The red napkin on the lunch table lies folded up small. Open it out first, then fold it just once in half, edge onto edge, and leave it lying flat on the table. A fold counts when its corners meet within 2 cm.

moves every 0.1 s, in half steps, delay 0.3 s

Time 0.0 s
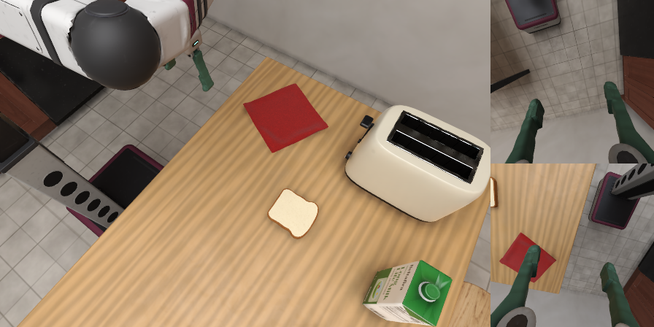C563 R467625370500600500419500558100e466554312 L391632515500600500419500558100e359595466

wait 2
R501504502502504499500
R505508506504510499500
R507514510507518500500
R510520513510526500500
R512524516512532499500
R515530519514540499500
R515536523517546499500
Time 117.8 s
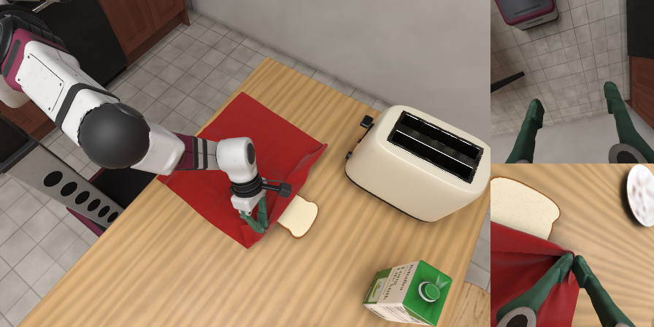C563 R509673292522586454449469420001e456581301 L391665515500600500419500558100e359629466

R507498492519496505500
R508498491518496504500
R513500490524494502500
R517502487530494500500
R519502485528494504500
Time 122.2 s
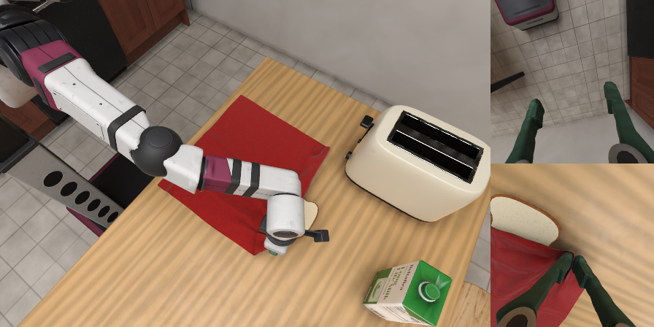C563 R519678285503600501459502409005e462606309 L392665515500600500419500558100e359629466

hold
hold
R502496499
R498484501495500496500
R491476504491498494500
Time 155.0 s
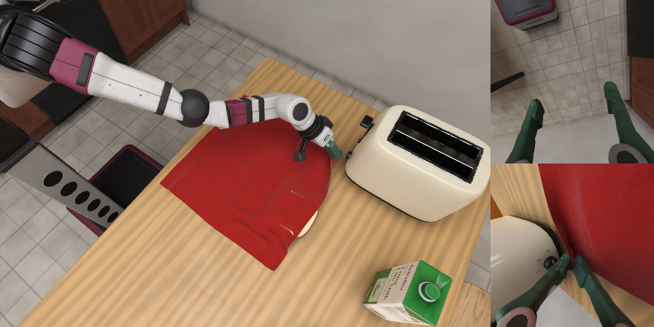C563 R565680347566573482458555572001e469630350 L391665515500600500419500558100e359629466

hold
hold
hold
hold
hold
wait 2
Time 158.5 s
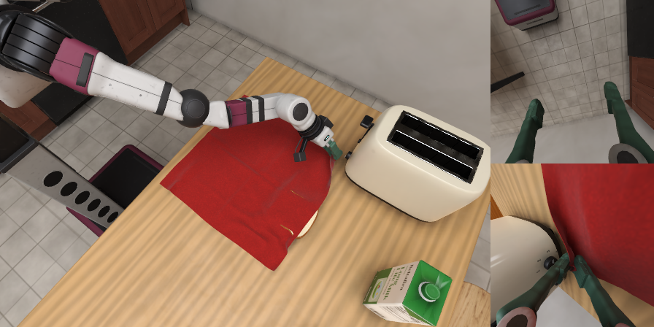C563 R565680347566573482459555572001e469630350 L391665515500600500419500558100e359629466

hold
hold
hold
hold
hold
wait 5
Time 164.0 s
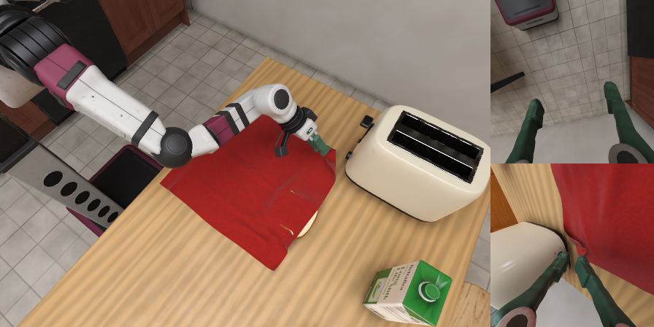C563 R550666343566573482459556572011e461627322 L391665515500600500419500558100e359629466

hold
hold
R497498500
hold
R500498500
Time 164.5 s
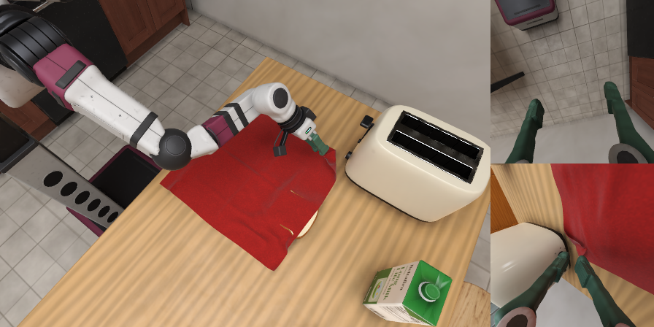C563 R550666343565573482458555572011e461627322 L391665515500600500419500558100e359629466

hold
hold
hold
R500492500e500492500 L500492500e500492500
R500478500e500478500 L500478500e500478500
R500464500e500464500 L500464500e500464500
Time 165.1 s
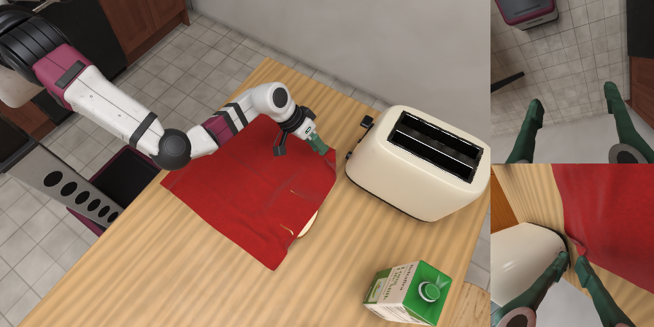C563 R550666343565573482458555572011e461627322 L391665515500600500419500558100e359629466

R497452500e502454499 L498452501e501456502
R497446500e502450496 L497446500e500454503
R500452500e502452499 L499450498e500456500
R500458500e500458500 L500458500e500458500
R500460500e500460500 L500462500e500460500
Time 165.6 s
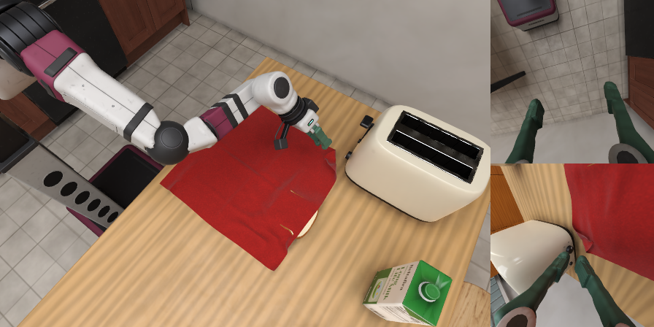C563 R550657343566573482459555572011e462619321 L391656515500600500419500558100e359622467

R500460500e500458500 L500460500e500460500
R500458500e500458500 L500460500e500460500
R500464500e500464503 L500466500e500462500
R500478500e496476505 L500478500e500470497
hold
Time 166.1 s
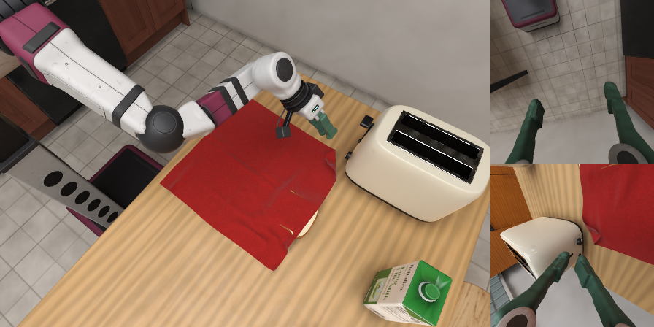C563 R550645343565573482458555572011e462607321 L391644515500600500419500558100e359610467

L500500500
hold
hold
hold
R489506478492492509527
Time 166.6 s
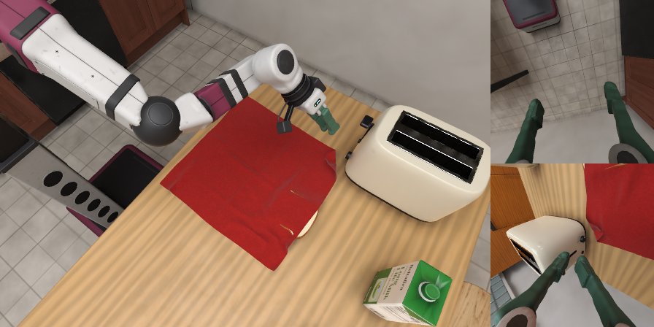C563 R550641343565573482458555572011e461602322 L391640515500600500419500558100e359604466

R477514457482482519500
R474518447479480521500
R474518447479480521500
R476518448479480521500
R476518448479480521500
R476518448479482521500
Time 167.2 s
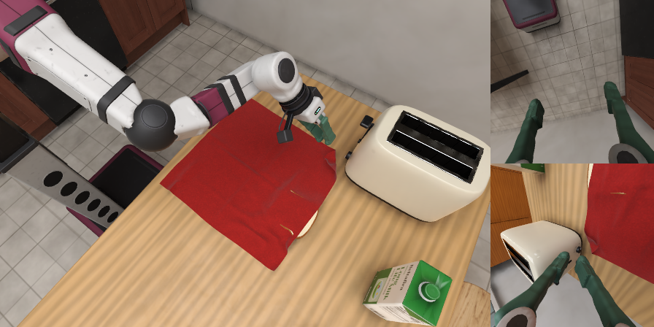C563 R546644334558579479443557559018e460596315 L391640515500600500419500558100e359604466

R474520449480482523500
R474520447480480523500
R476520445479480521500
R475522444481478522500
R472524441486476521500
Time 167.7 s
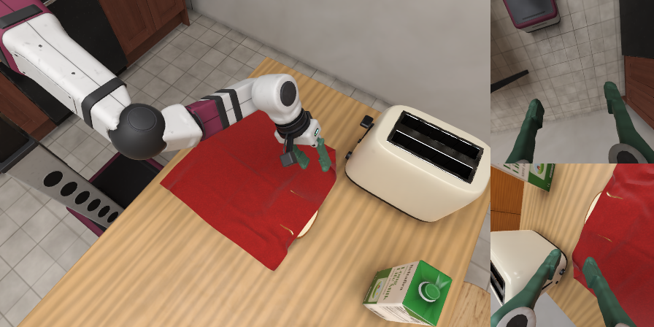C563 R540649321547584474424554537038e459592310 L391640515500600500419500558100e359604466

R471524439489476521500
R470524435489474521500
R472526433489474521500
R470528435491474522500
R472528441491474522500
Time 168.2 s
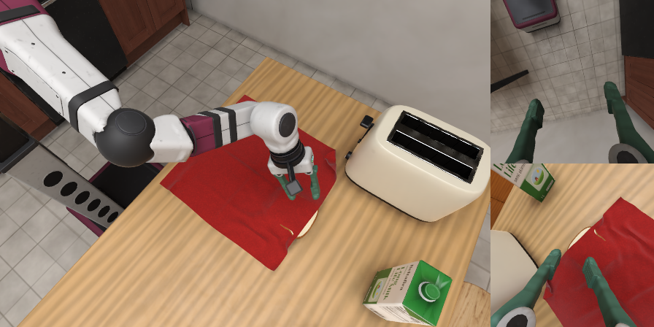C563 R532656305535588469409540511038e456589305 L391640515500600500419500558100e359604466

R475526444489472521500
R478524451492470519500
R481524459494470515500
R482522463493468513500
R483520468494466512500
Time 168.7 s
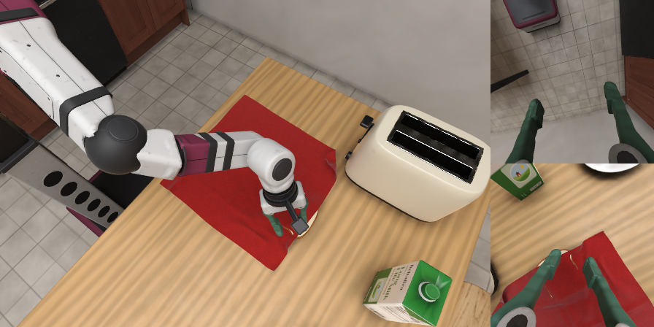C563 R525663288525592468404520483038e453589303 L391640515500600500419500558100e359604466

R485520471496466511500
R487522473497466510500
R489522476497466510500
R491520482497468510500
R494512492498480507500
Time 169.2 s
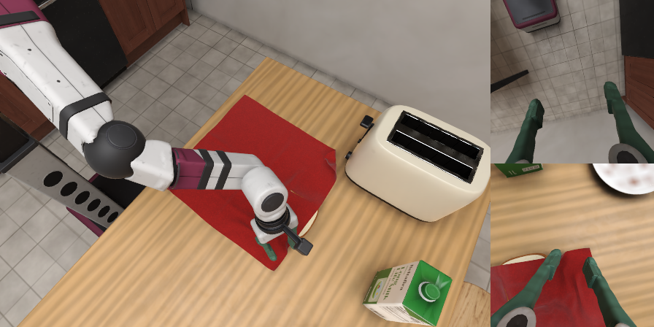C563 R520670278522593471412507453038e451593303 L391640515500600500419500558100e359604466

R498502497
hold
hold
R503512500496498498500
R504526502494494495500
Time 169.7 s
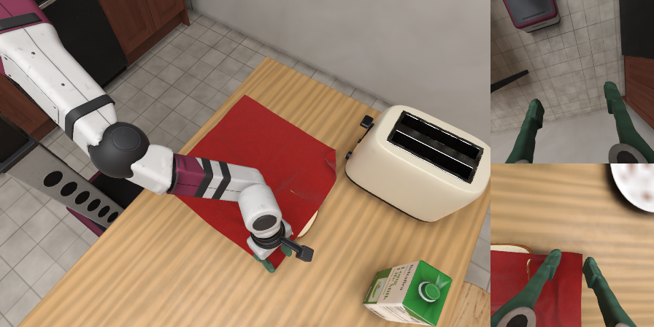C563 R518674274522594474424500435038e451595304 L392640515500600500419500558100e359604466

R504534502492492493500
R504530502492492493500
R501518502
R500504500498498497500
hold
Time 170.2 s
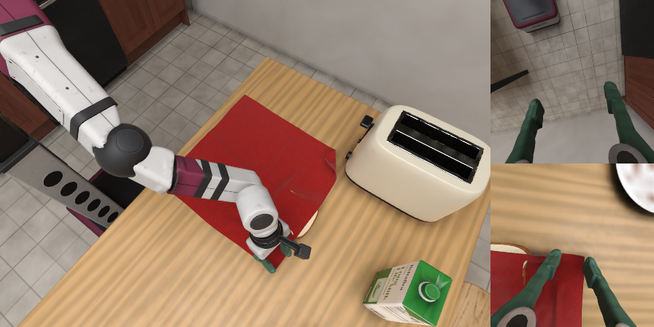C563 R518678274526592472427500432038e451600307 L391640515500600500419500558100e359604466

hold
R500502500
R500504500
R500506500
R500508500
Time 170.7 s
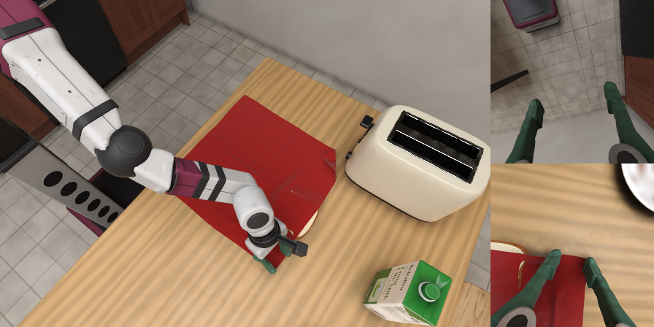C563 R519681274529591470428500430038e450603308 L391640515500600500419500558100e359604466

R500510500
R500500500
hold
hold
hold
